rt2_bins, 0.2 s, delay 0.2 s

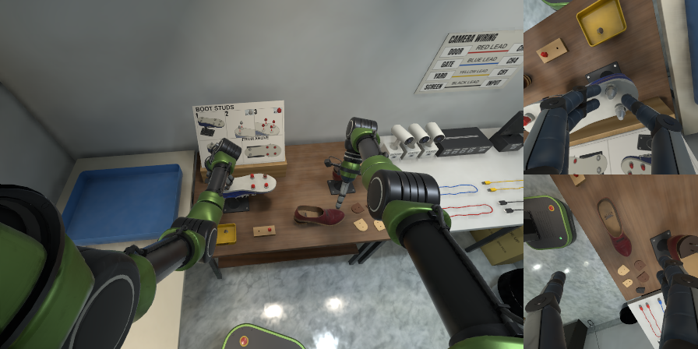R 674 -116 1080, 0 0 -100, 100 0 0, 126, tips 0 -75 146, 12 74 147, -12 74 147. L 628 353 980, -1 -6 -100, 11 99 -6, 29, tips 0 24 146, 12 -22 146, -12 -23 147. Base. Camera 109 22 1832, 58 17 -80, 28 -96 0

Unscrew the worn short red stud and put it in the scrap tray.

0 128 128 128 128 128 128 0 128 128 128 128 128 128 128 128 128 128 128 128 128 128 128 196 128 128 128 128 128 128 128 128 128 128 128 128
